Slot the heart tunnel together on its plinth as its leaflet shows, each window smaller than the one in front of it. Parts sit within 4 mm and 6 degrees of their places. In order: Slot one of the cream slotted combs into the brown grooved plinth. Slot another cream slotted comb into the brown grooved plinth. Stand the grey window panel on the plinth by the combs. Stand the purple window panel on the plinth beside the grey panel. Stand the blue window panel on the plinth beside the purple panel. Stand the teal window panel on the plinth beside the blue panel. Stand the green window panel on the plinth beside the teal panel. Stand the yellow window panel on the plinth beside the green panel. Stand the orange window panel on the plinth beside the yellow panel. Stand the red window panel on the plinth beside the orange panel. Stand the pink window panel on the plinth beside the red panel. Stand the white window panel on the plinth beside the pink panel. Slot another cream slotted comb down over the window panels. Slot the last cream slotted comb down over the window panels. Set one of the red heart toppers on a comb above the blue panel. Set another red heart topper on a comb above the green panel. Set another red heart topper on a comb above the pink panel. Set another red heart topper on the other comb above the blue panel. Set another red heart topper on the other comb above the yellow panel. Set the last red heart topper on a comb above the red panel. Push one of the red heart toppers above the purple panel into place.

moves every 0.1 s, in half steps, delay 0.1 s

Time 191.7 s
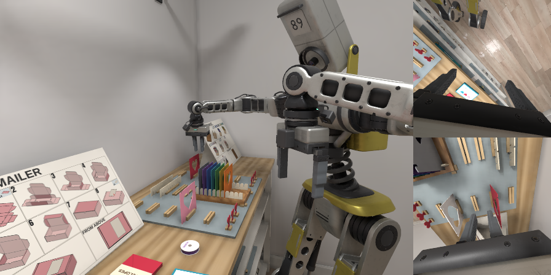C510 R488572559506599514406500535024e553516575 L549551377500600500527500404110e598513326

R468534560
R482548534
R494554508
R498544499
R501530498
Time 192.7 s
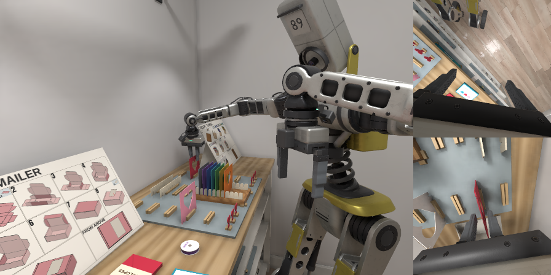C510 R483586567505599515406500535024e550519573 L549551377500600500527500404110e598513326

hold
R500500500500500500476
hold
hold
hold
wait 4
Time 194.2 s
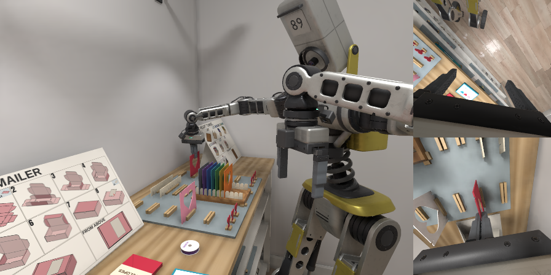C510 R484580567505599515406500535001e551518574 L549551377500600500527500404110e598513326

R500426500
R500420500
R501416498
R503418495e493484497
R512430479
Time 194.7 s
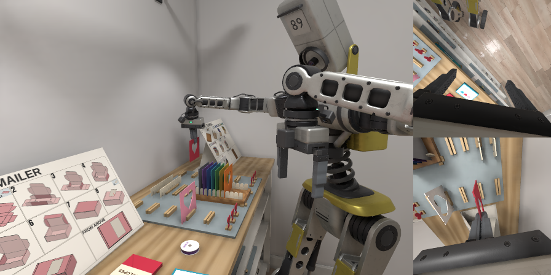C510 R484559567505599514406500535001e551515574 L549551377500600500527500404110e598512326

R522446462
R533468447
R539486434
R542496429
R542500427
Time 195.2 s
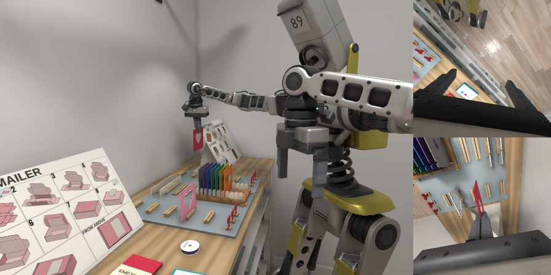C510 R492548554505599515406499535001e552513574 L549551377500600500527500404110e598512326

R542500427
R543500425
R543502425
R542502427
R542500427
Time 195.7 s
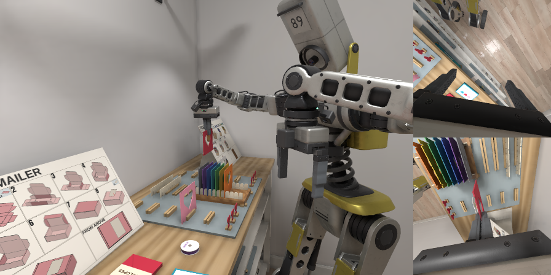C510 R504548534505599515406499535001e550514573 L549551377500600500527500404110e598512326

R544500428e474496486
R543500430 Le498506499
R543502430e465496480
R544502428 Le500506500
R543502430e455494468
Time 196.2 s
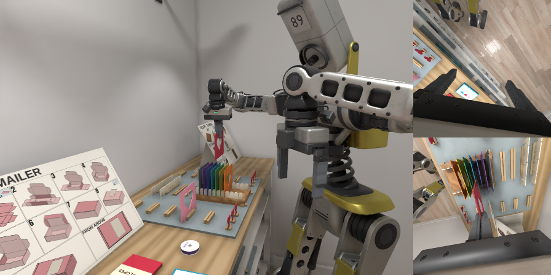C510 R516548514505599515406499535001e541513568 L549550377500600500527500404110e598512326

R537504438 Le500504500
R529502447e463488470
R524502458e471482476 Le500504500
R519500469
R512500479
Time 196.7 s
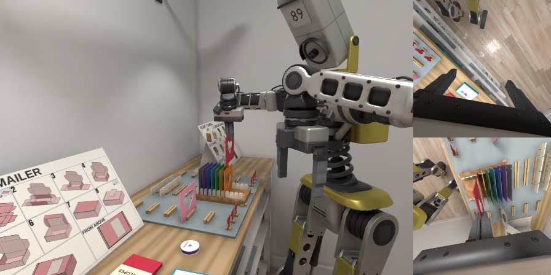C510 R525549499505599515406500535001e531511560 L549551377500600500527500404110e598513327

R506500487
R503506493
R501516498
R500530500
R501544503
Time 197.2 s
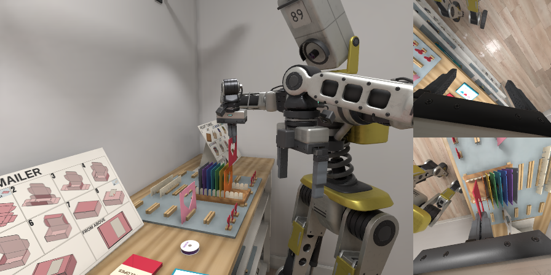C510 R526550497505599515406500535001e530512558 L549551377500600500527500404110e598513326

R502562501e509500509
R500572500
R498562499
R498550499
R498538499
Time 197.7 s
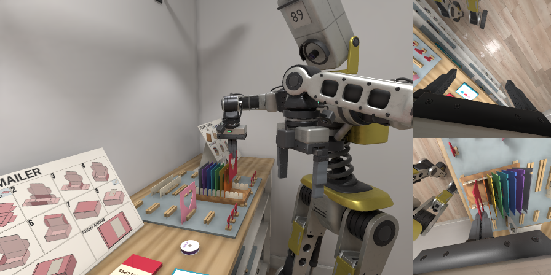C510 R526566497506599515406500535001e532515560 L549551377500600500527500404110e598513326

R500526500
R500516500
R500508500
R500504500
hold
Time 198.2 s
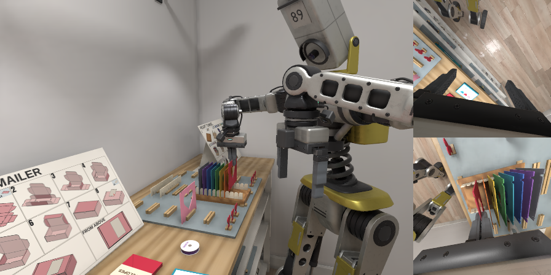C510 R526573497505599515406500535001e532518560 L549551377500600500527500404110e598513327

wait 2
R498502499
R498506499
R500508500
R500508500
R500510500
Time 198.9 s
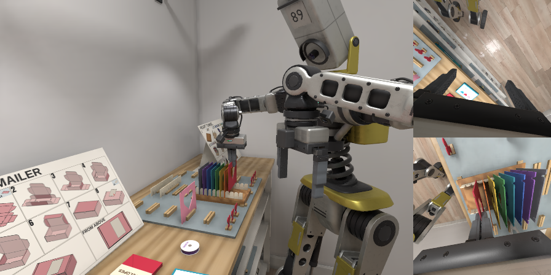C510 R526575497505599515406500535001e532518560 L549551377500600500527500404110e598513327

R500510500
R500510500
R500510500
R500510500
R498510499
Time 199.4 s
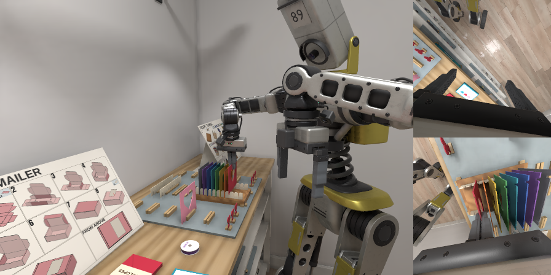C510 R526577497505599515406500535001e532519560 L549551377500600500527500404110e598513327

R500510500
R500508500
R500508500
R500510500
R500510500
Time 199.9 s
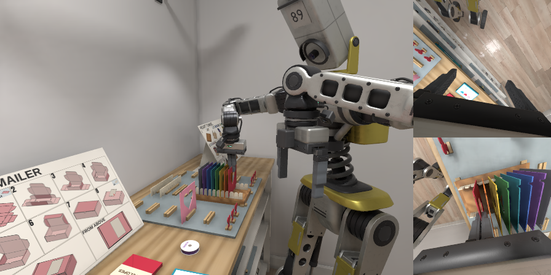C510 R526580497505599515406500535001e532520560 L549551377500600500527500404110e598513327

R500508500
R500506500
hold
R498504499
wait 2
R500500500
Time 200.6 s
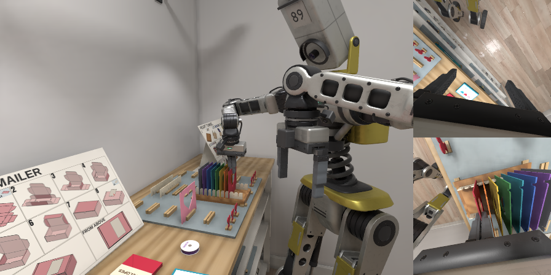C510 R526581497505599515406500535001e532521560 L549551377500600500527500404110e598513327

hold
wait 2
R500500500500500500514
R500500500500500500507
hold
hold
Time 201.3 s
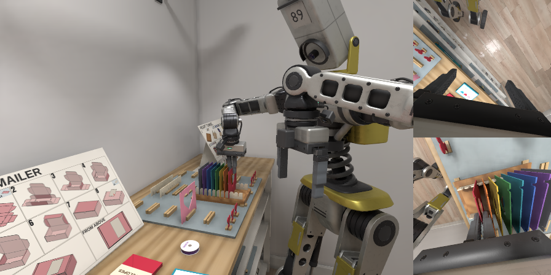C510 R526581497505599515406500535006e532521560 L549551377500600500527500404110e598513327

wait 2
R500498500
R500492500
R500484500
R500476500
R500470500
R501468498
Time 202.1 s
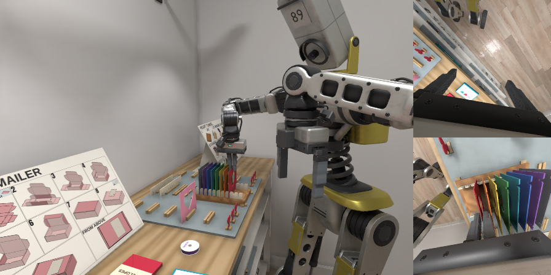C510 R526577497505599515406500535006e532519560 L549551377500600500527500404110e598513327

R500472500
R500486500
hold
hold
R492498494503500499518
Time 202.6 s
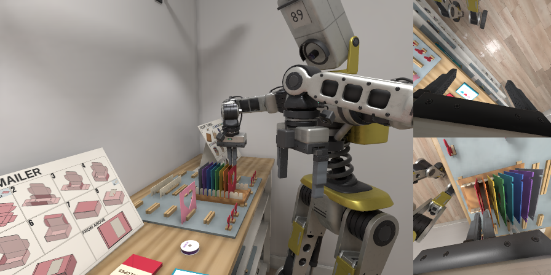C510 R526573496505599515406500535006e532518560 L549551377500600500527500404110e598513327

R483496485505500498500
R472494474510500498500
R460492466512500497500
R448492456511500494500e449490435
R439494446509500495500e447468427
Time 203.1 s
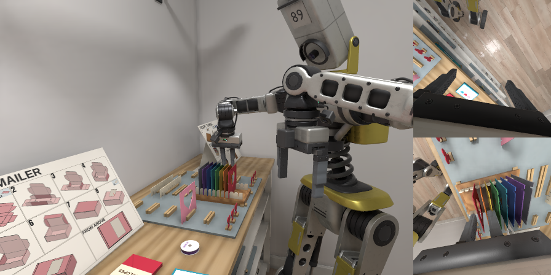C510 R519571490508597522406500535024e521518547 L549551377500600500527500404110e598513326

R435498441505500498500
R434500439
R434502439
R434504439
R434504439
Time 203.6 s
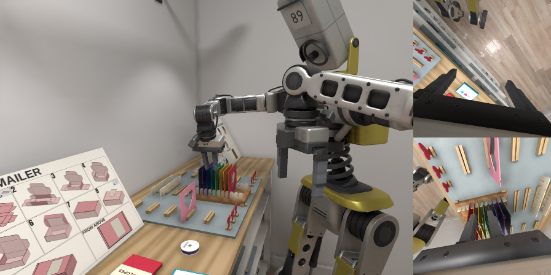C510 R501571473510596526406500535024e512515527 L549551377500600500527500404110e598513327

R433506440
R436516444
R444530450
R465544471e498508453
R487554490
